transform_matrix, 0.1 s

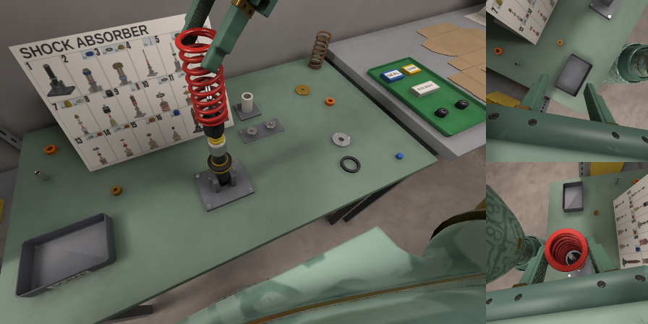R 440 -82 391, -14 66 -74, 98 20 -1, 58. L 455 327 364, 11 -33 -94, -96 -29 0, 56. Camera 163 -28 543, 50 -21 -84, -39 -92 0
right matrix: -0.137 0.980 -0.144 0.440 0.727 0.198 0.657 -0.082 0.673 -0.014 -0.740 0.391; gripper: 0.058
left matrix: 0.271 -0.957 0.107 0.455 -0.896 -0.292 -0.335 0.327 0.351 -0.005 -0.936 0.364; gripper: 0.056

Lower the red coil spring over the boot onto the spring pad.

right matrix: -0.137 0.980 -0.144 0.439 0.728 0.198 0.656 -0.082 0.672 -0.015 -0.741 0.375; gripper: 0.048
left matrix: 0.271 -0.957 0.107 0.454 -0.896 -0.292 -0.335 0.327 0.351 -0.005 -0.936 0.364
